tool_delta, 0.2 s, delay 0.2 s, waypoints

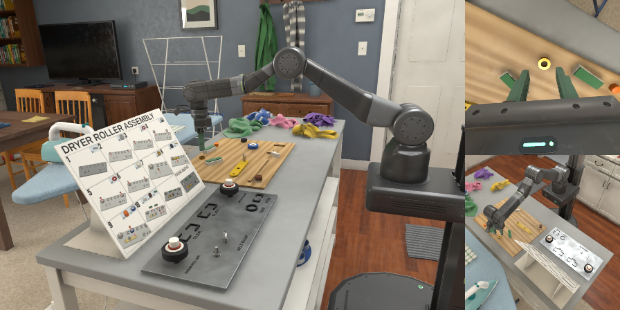R -139 417 1331, 0 100 0, -14 0 99, 42. Base. Camera 484, -1 33 94, 100 4 0

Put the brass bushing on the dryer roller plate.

R499505515500500499500 B500500500
